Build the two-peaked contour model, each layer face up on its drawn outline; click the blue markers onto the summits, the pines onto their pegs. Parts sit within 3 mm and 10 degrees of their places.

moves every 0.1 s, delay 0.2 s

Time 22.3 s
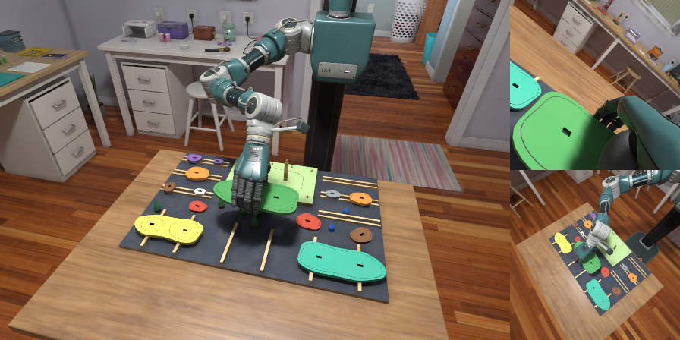C537 R501635400498600493477493403096t518475617i521588625m504587625r487587622l472611598e470601499

R508499533501499500500
R508499533501498500500e487498519
R508500533e487497519
R508500534
R509500533
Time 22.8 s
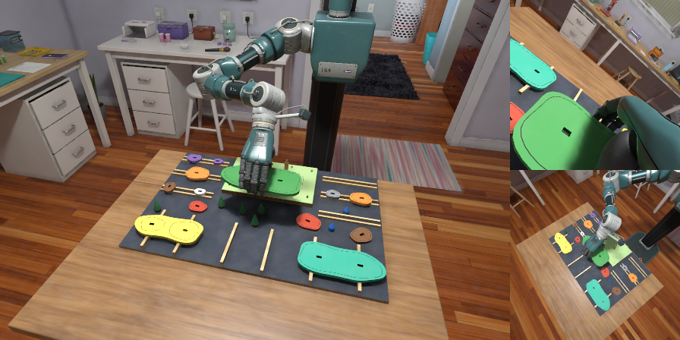C537 R505635416498600493479493402096t518475617i521588625m504587625r487587622l472611598e462602509

R509499532
R508500532501499500500
R508499531
R508499530
R508499527
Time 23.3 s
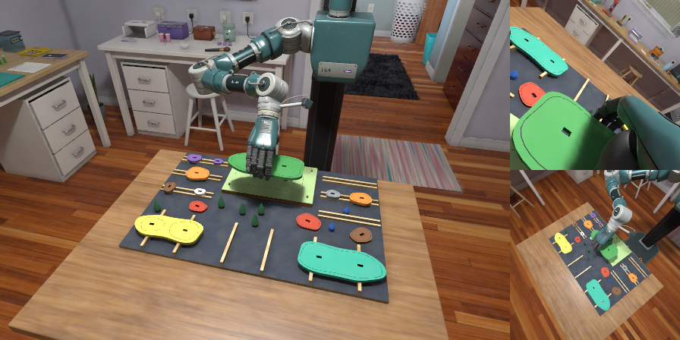C537 R508635431498600493480493402096t518475617i521588625m504587625r487587622l472611598e457602518

R506499524
R505500521
R504501518
R503504512
R503506507
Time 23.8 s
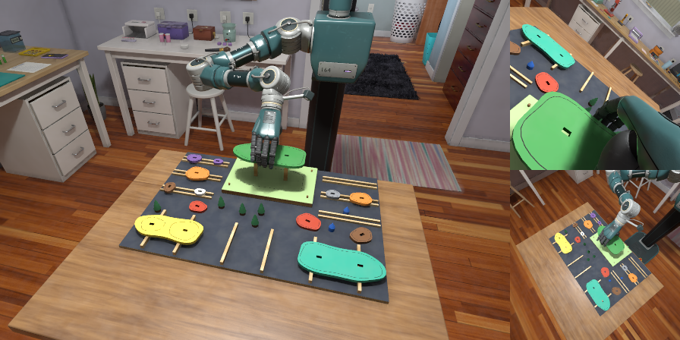C537 R511635444498600493480493402096t518475617i521588625m504587625r487587622l472611598e454602525

R502506503
R502504501
R501502501e498497502
hold
hold
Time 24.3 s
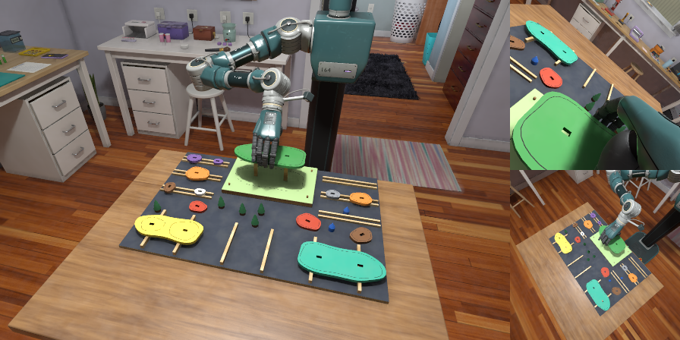C537 R512638448498600494480494402096t518475617i521588625m504587625r487587622l472611598e453602527

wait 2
R501500500
R501500499
hold
R502500499500499501500
R502502500
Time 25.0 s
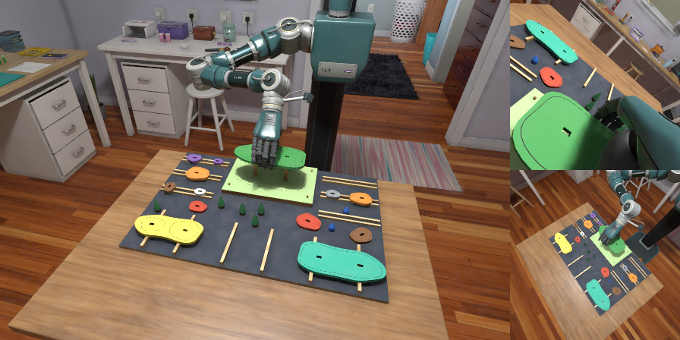C537 R511638447498600494480494402096t518475617i521588625m504587625r487587622l472611598e453602527

R501503500
R501504501
R500504501
R501504501
R501503501
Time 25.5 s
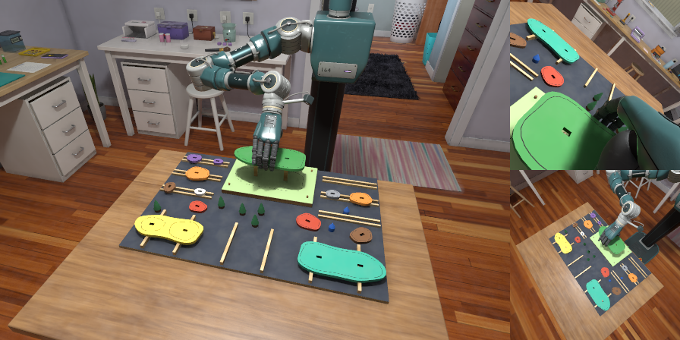C537 R512640447497600494481494402096t518475617i521588625m504587625r487587622l472611598e454602527

hold
hold
R501500500
hold
hold
R501500501
